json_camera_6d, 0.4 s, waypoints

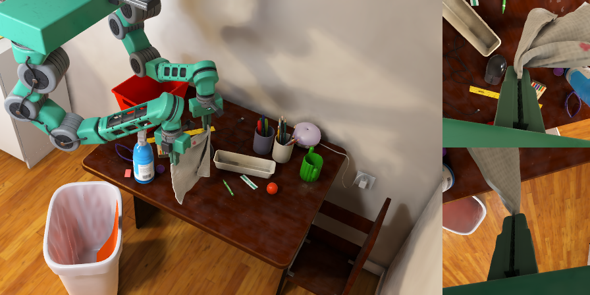R -156 57 1612, 1 74 68, 88 32 -36, 2. L -53 -66 1746, 0 74 67, -93 25 -28, 2. Base. Camera 2184, 7 -71 -70
{"right": {"position": [-0.156, 0.057, 1.612], "rotation": [0.482, -0.594, 0.644, 0.876, 0.322, -0.358], "gripper": 0.002}, "left": {"position": [-0.053, -0.066, 1.746], "rotation": [0.375, 0.624, -0.686, -0.927, 0.254, -0.275], "gripper": 0.002}, "base": [0.000, 0.000, 0.000]}

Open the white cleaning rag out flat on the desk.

{"right": {"position": [-0.156, 0.057, 1.612], "rotation": [0.482, -0.594, 0.644, 0.876, 0.322, -0.359], "gripper": 0.000}, "left": {"position": [-0.054, -0.066, 1.746], "rotation": [0.909, 0.279, -0.311, -0.418, 0.614, -0.670], "gripper": 0.000}, "base": [0.000, 0.000, 0.000]}
